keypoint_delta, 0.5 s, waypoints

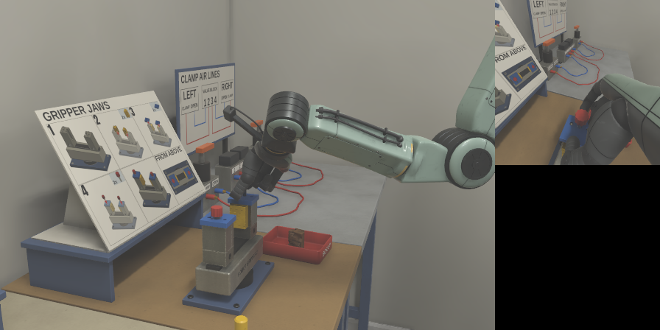R -10 319 1013, -46 87 17, 35 0 94, 29, tips 22 23 130, 22 89 131, 8 52 84, -13 49 75. Base. Camera 498, 0 25 97, 100 -1 0

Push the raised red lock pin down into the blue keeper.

R502486503504499511495499489t500507498i502490500m500500506r500500505 B500500500
